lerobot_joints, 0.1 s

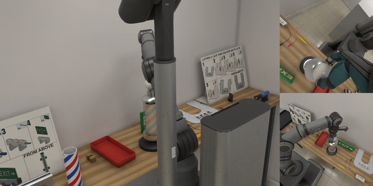R joints 0 24 -37 68 11 99 149, 450 -200 333, 49 -3 -87, -87 6 -49, 43, tips 13 10 105, 19 65 105, 4 66 106. Torso joints 515. Base. Camera -574 607 831, 75 -54 -39, -60 -80 -6
{"j1.pos": 0.3, "j2.pos": 24.4, "j3.pos": -37.1, "j4.pos": 67.8, "j5.pos": 10.5, "j6.pos": 99.1, "j7.pos": 149.0, "grip.pos": 53, "thumb_x.pos": 12.6, "thumb_y.pos": 10.5, "thumb_z.pos": 104.5, "index_x.pos": 19.0, "index_y.pos": 65.4, "index_z.pos": 105.4, "middle_x.pos": 3.7, "middle_y.pos": 66.0, "middle_z.pos": 105.6, "t1.pos": 515.4, "forward.pos": 0.0, "left.pos": 0.0, "turn_left.pos": 0.0}

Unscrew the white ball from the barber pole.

{"j1.pos": 1.1, "j2.pos": 24.0, "j3.pos": -36.0, "j4.pos": 68.3, "j5.pos": 8.9, "j6.pos": 98.1, "j7.pos": 140.1, "grip.pos": 35, "thumb_x.pos": 14.4, "thumb_y.pos": 41.8, "thumb_z.pos": 96.5, "index_x.pos": 17.4, "index_y.pos": 43.8, "index_z.pos": 100.3, "middle_x.pos": 4.2, "middle_y.pos": 53.0, "middle_z.pos": 102.4, "t1.pos": 515.4, "forward.pos": 0.0, "left.pos": 0.0, "turn_left.pos": 0.0}
